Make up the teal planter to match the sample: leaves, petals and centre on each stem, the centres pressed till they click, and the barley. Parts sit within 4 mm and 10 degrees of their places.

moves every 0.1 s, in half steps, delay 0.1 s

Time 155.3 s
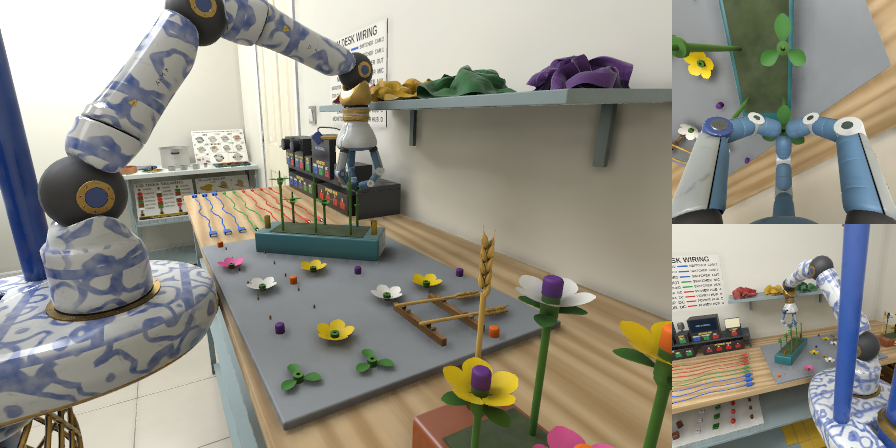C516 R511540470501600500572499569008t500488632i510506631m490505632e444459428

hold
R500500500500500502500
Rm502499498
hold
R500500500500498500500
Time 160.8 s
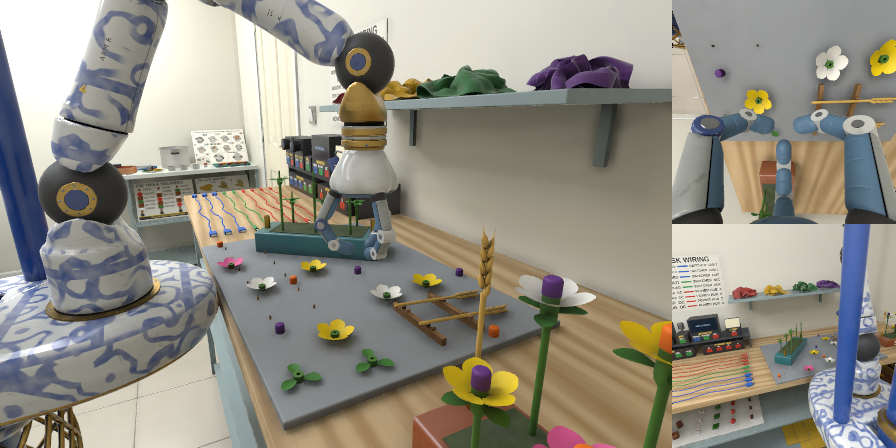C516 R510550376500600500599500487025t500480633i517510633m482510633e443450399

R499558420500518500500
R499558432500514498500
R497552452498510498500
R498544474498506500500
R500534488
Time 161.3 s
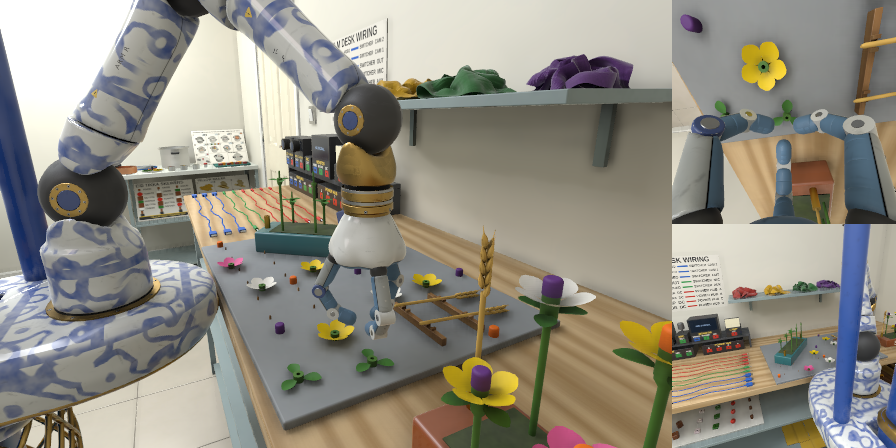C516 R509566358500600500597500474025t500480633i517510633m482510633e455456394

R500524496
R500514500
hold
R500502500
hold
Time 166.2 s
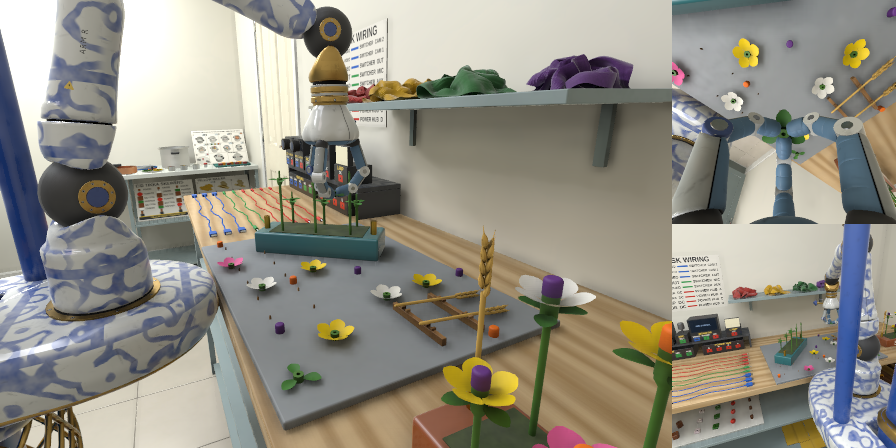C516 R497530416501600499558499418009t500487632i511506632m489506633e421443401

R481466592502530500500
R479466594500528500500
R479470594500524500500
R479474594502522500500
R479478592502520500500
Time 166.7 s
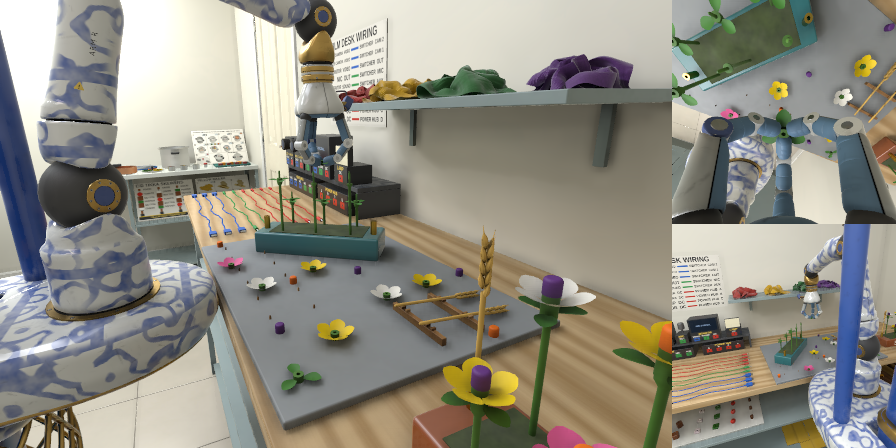C516 R491520445501600499533499406009t500487632i511506632m489506633e420443407

R481490582500516500500
R487504568500512500500
R493520540502506500500
R496530514e498504516
R498524502
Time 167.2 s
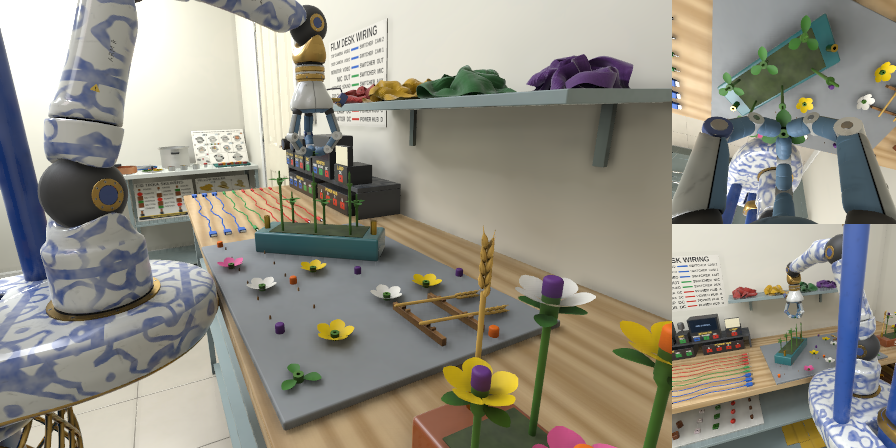C516 R487522460500600499524499403009t500487632i511506632m489506633e422446415

R500516498
R502508498
R500504498
hold
hold
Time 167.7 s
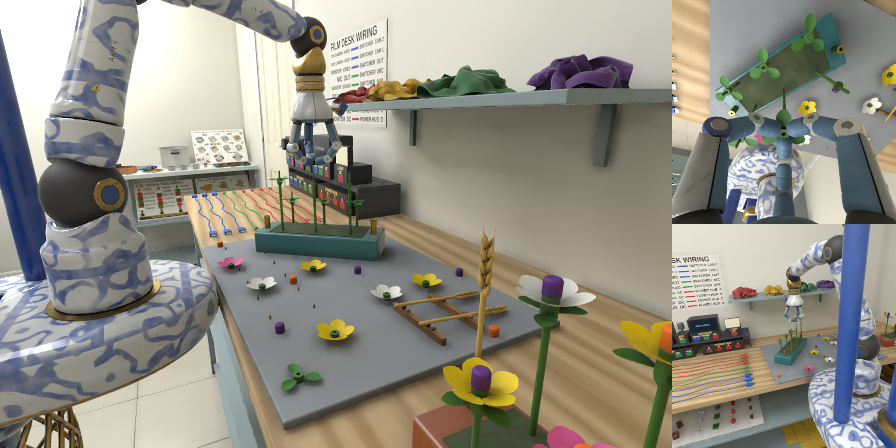C516 R487525460500600500524500403009t500487632i511506632m489506633e422446415

hold
R500502500
R500506498
R500510496500498502500
R500510496
R500510498
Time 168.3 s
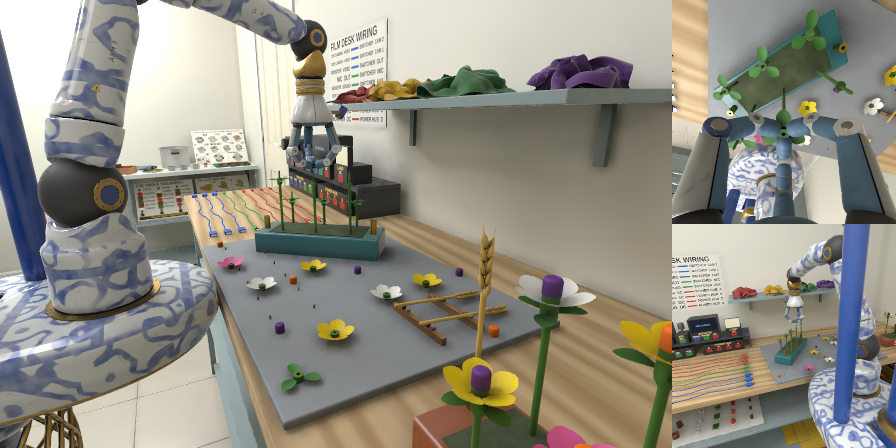C516 R487527459500600500525500403009t500487632i511506632m489506633e422446416

R500510500
R500510500
R500510500
R498510500
R500510500
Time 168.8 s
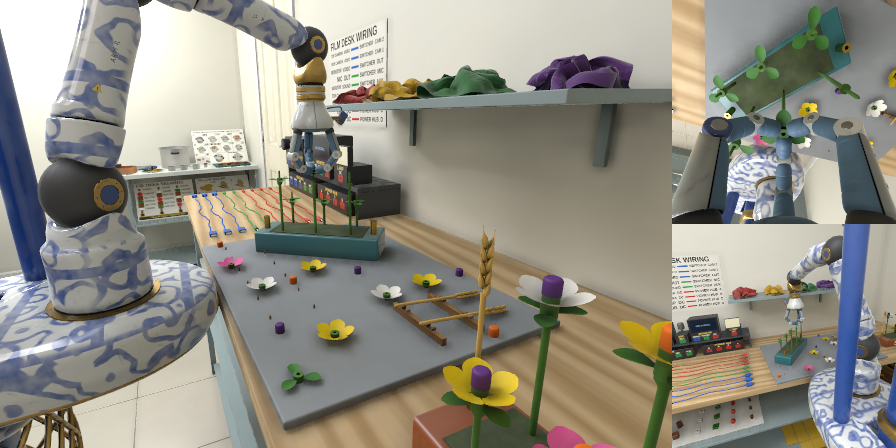C516 R487530459500600500525500403009t500487632i511506632m489506633e422446416

R500510498
R500512498
R500512500
R500512500
R500510500
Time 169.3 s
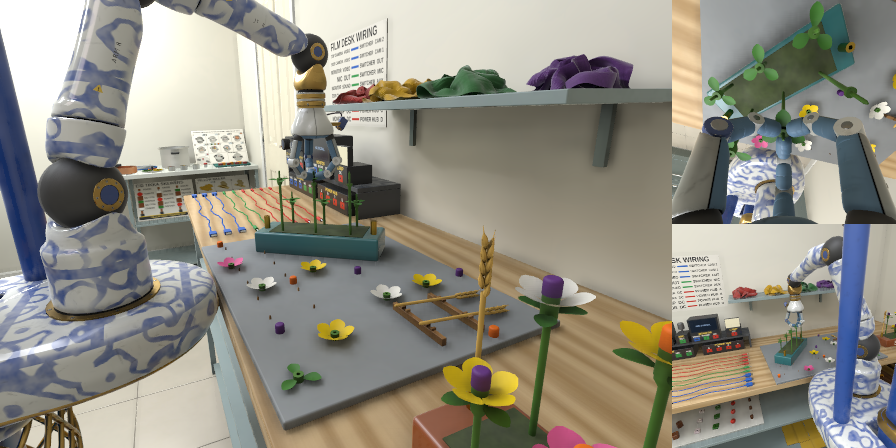C516 R487533459500600500525500403008t500488632i510506632m490506632e423446417

R500508500
R500506500
R500504500
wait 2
Ri497499499m502498499
Rt500501500i499500500m501499500
Rt500499500i501500500m499500500
Rt500498500i501501500m499501500
Rt500498500i502501500m498501500
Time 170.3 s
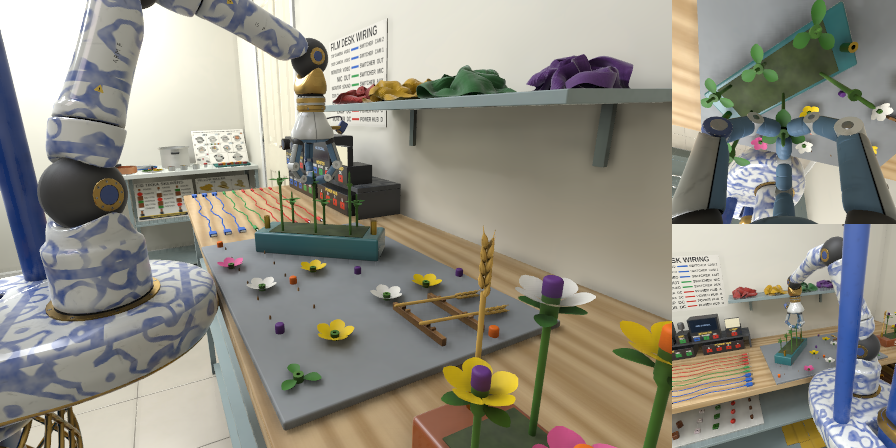C516 R487535459500600500525500403011t500486632i512506633m489506632e423447417

Rt500497500i502501500m498501500
Rt500494500i506503500m494503500
Ri505503500m494503500
hold
hold
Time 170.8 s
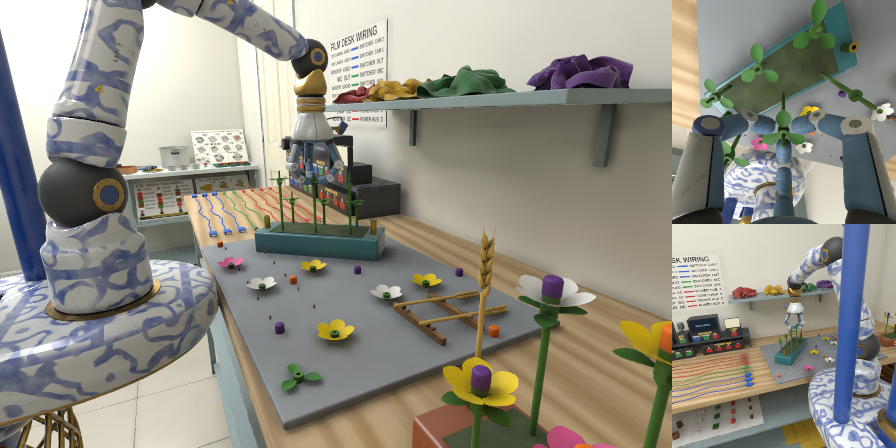C516 R487535459500600500525500403024t500480632i517509633m483510632e423447418

R500496500
R500478500
R500462492500498500500
R497466456500490502500
R499480418500484502500
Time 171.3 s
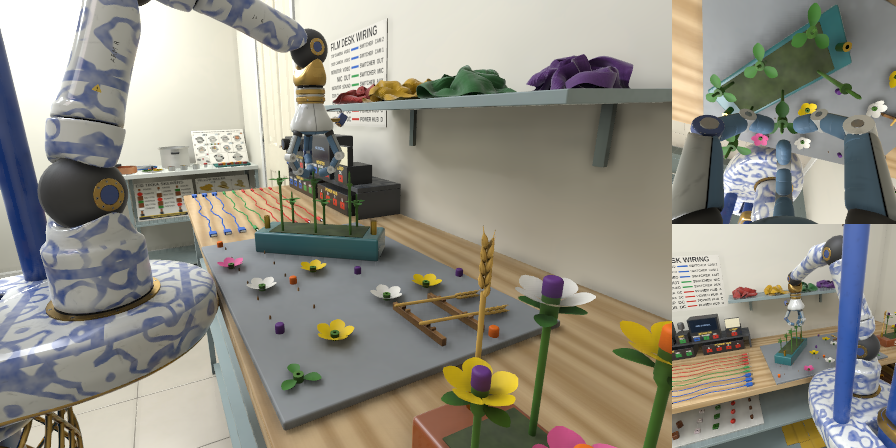C516 R487529455500600500528500404025t500479632i518510633m482510633e422445413

R499498398500478500500
R499514392500472500500t500501500
R499522394500468502500
R499526396500468502500
R497528396498466500500
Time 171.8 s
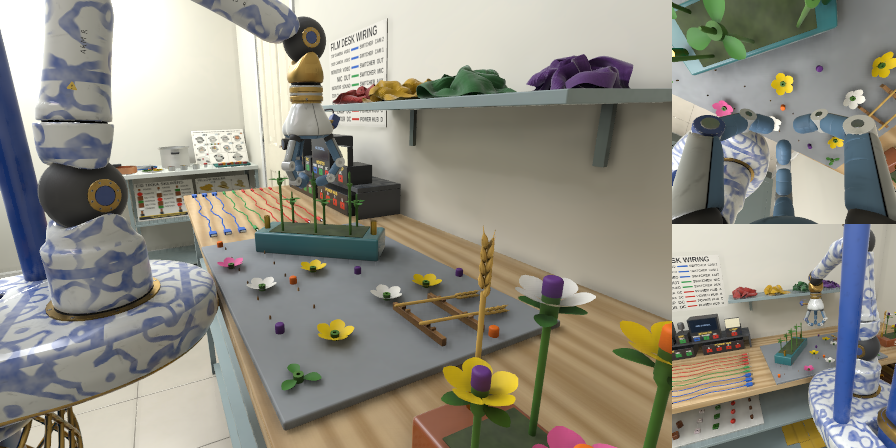C516 R487534424499600501555501416025t500480633i518510633m482510633e417442398

R497530398498462500500
R499530402498462500500
R499530402500462500500
R499530404500462500500
R499534404498462500500
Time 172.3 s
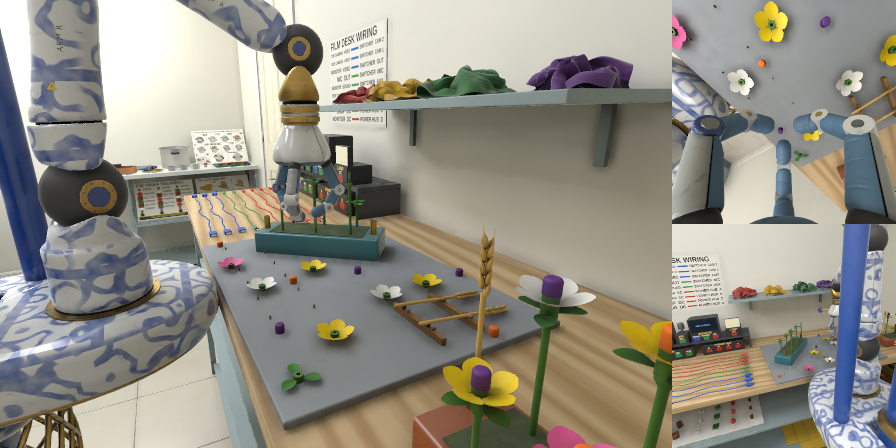C516 R487541399500600501579501439025t500480633i518510633m482510633e415441392

R499536406498462500500
R499536404498462500500
R499538400498464500500
R499540400498466500500
R499544402500468500500e566516521
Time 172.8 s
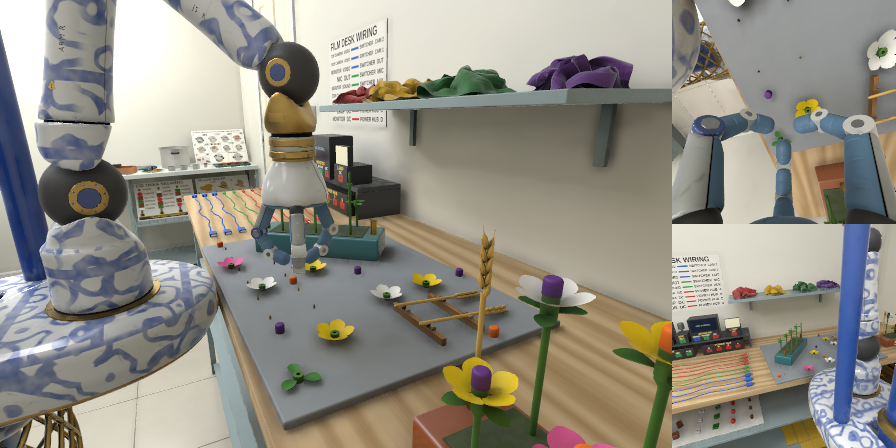C516 R486552372499600500595501469025t500480633i518510633m482510633e425443395

R499548404500470500500
R501550416498476500500
R499550432498482498500
R499544456498490498500
R500538478498494500500
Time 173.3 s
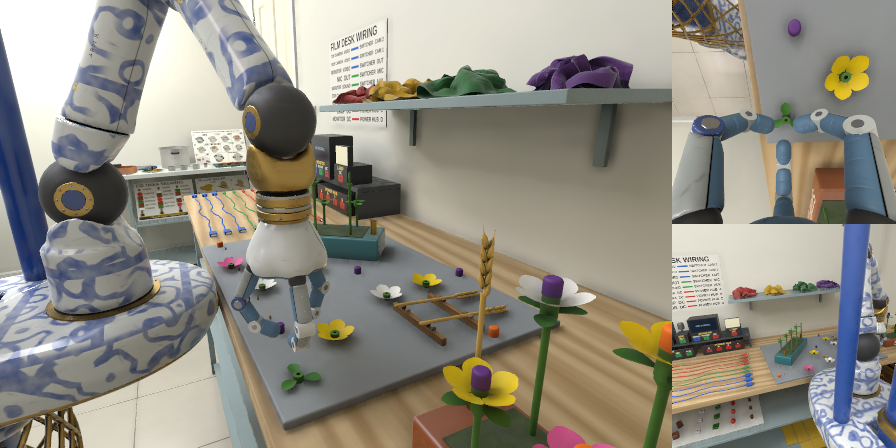C516 R486566351499600500599501489025t500480633i518510633m482510633e443449394

R500528492
R500520498
R500510500
hold
hold
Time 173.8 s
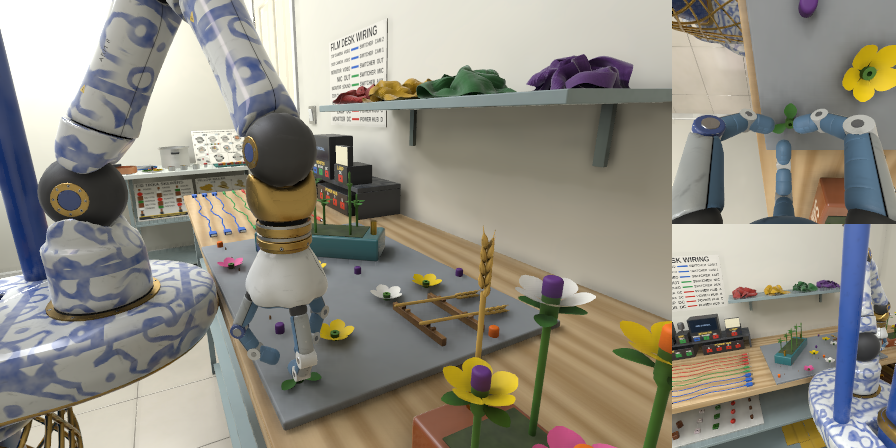C516 R486570350499600500600501490025t500480633i518510633m482510633e447451393

R500500502
hold
R500500500
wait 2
R506508500t500502500i498499500m502499500
R510516498t500502499i497499498m503499499
R510520498t500502500i498499500m502499500
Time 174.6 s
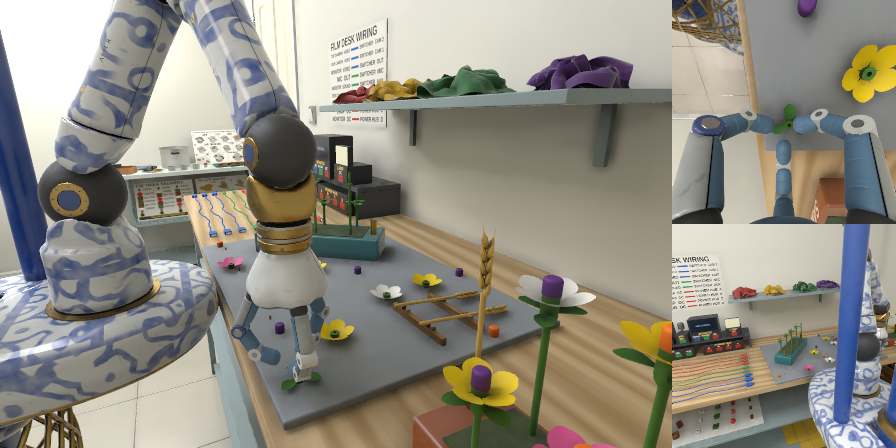C516 R487572350499600500600501490023t500481633i517509633m483510632e449452393

R508520498502500498500t500501499i498499499m502499499
R504516500t500502499i497498498m503498498
R500510500t500500501i500500501m500500501
R500506500t500500501i501501501
hold
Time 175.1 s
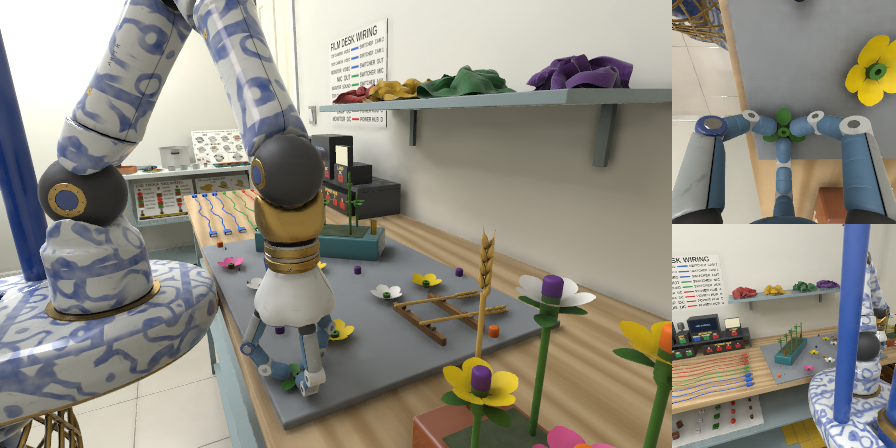C516 R488576350500600500600500490018t500482632i514508632m485508632e452454392

R500500500
hold
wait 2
Rt500505500i496497500m505497500
hold
Rt500505500i496497500
